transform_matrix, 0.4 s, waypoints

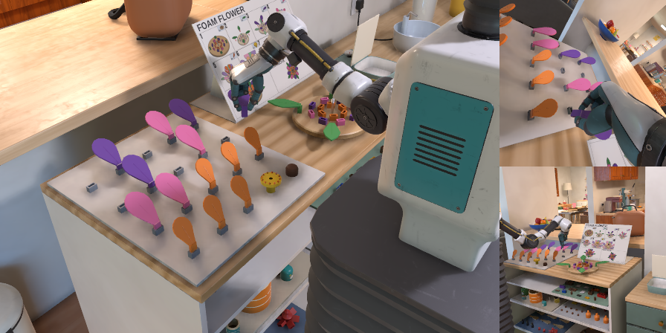R 598 -257 124, 8 7 -99, 58 81 10, 5, tips 15 32 124, 16 59 125, 7 45 62, -10 43 56, -22 42 51. Base. Camera -156 610 774, 52 -61 -59, -77 -64 -2
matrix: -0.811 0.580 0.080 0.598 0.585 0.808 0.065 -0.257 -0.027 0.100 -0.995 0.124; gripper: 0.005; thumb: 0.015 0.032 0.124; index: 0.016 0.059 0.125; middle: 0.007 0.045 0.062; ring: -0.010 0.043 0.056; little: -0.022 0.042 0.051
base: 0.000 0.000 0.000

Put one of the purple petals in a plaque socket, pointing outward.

matrix: -0.449 0.891 0.065 0.552 0.893 0.450 -0.002 -0.418 -0.031 0.057 -0.998 0.138; gripper: 0.000; thumb: 0.016 0.040 0.122; index: 0.017 0.051 0.122; little: -0.021 0.041 0.052
